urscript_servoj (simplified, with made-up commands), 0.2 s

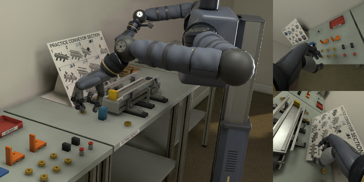R joints 57 96 -68 105 121 -53 -54, 418 -437 163, 0 1 -100, 64 77 0, 26, tips 15 18 124, 15 76 125, 6 44 74, -10 41 66, -21 39 59. L joints 77 107 -77 131 73 -57 36, 391 432 221, 0 0 -100, -100 -9 0, 21, tips 15 -28 125, 24 -65 125, 6 -64 125, -10 -40 66, -21 -39 60. Torso joints 752. Base. Camera 135 1534 684, 10 -94 -33, -99 -13 7
right: servoj([0.9866, 1.6820, -1.1792, 1.8249, 2.1106, -0.9262, -0.9447])
right: rq_move(185)
right: set_thumb([0.015, 0.018, 0.124])
right: set_index([0.015, 0.076, 0.125])
right: set_middle([0.006, 0.044, 0.074])
right: set_ring([-0.010, 0.041, 0.066])
right: set_little([-0.021, 0.039, 0.059])
left: servoj([1.3452, 1.8676, -1.3382, 2.2827, 1.2701, -0.9898, 0.6307])
left: rq_move(199)
left: set_thumb([0.015, -0.028, 0.125])
left: set_index([0.024, -0.065, 0.125])
left: set_middle([0.006, -0.064, 0.125])
left: set_ring([-0.010, -0.040, 0.066])
left: set_little([-0.021, -0.039, 0.060])
set_torso([0.752])
set_base([0.000, 0.000, 0.0000])

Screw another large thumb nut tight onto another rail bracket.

right: servoj([1.0004, 1.6677, -1.1462, 1.6408, 2.1585, -1.0260, -1.0253])
right: rq_move(186)
right: set_thumb([0.015, 0.019, 0.124])
right: set_middle([0.006, 0.043, 0.074])
right: set_ring([-0.010, 0.041, 0.065])
right: set_little([-0.022, 0.039, 0.059])
left: servoj([1.3448, 1.8648, -1.3377, 2.2815, 1.2687, -0.9915, 0.6320])
left: set_index([0.023, -0.064, 0.125])
left: set_ring([-0.010, -0.041, 0.066])
set_base([0.000, 0.000, 0.0002])
